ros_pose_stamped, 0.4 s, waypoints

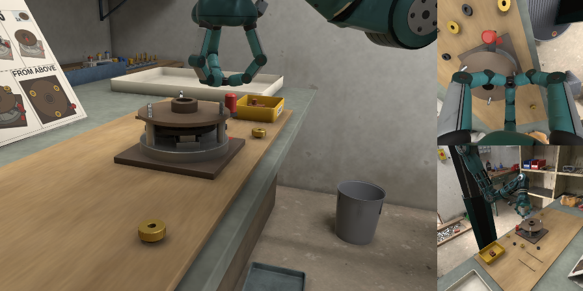R 373 221 132, 0 0 -100, -84 55 0, 16, tips 0 -17 135, 14 8 136, -13 7 136. Base. Camera 21 681 237, 58 -74 -34, -78 -62 2
pose: {position: {x: 0.3734, y: 0.2212, z: 0.1316}, orientation: {x: -0.477, y: 0.879, z: -0.003, w: 0.000}}
gripper: {position: 0.0156}
thumb: {thumb_x: 0.0000, thumb_y: -0.0169, thumb_z: 0.1354}
index: {index_x: 0.0145, index_y: 0.0084, index_z: 0.1359}
middle: {middle_x: -0.0126, middle_y: 0.0073, middle_z: 0.1359}
base: {forward: 0.0000, left: 0.0000, turn_left: 0.000}

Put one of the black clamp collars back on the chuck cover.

pose: {position: {x: 0.3659, y: 0.2312, z: 0.1240}, orientation: {x: -0.485, y: 0.875, z: 0.001, w: 0.000}}
gripper: {position: 0.0008}
thumb: {thumb_x: 0.0000, thumb_y: -0.0126, thumb_z: 0.1327}
index: {index_x: 0.0066, index_y: 0.0029, index_z: 0.1304}
middle: {middle_x: -0.0050, middle_y: 0.0033, middle_z: 0.1305}
